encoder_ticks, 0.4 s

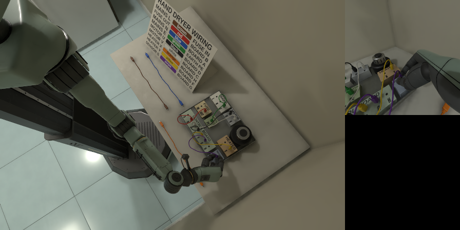R joints 52 8 92 53 -76 -15, 542 -253 944, 36 59 -73, 89 -44 8, 0, tips 23 45 148, 22 69 150, 8 54 75, -14 52 68. Torso joints 750. Base. Camera 416 -348 2045, -5 28 -96, 99 -9 -8
2645,2139,3094,2651,1185,1880,0,23,45,148,22,69,150,8,54,75,-14,52,68,750,0,0,2048

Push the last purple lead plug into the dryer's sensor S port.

2644,2142,3075,2651,1192,1871,0,28,76,134,28,36,134,8,54,76,-14,52,68,750,0,0,2048
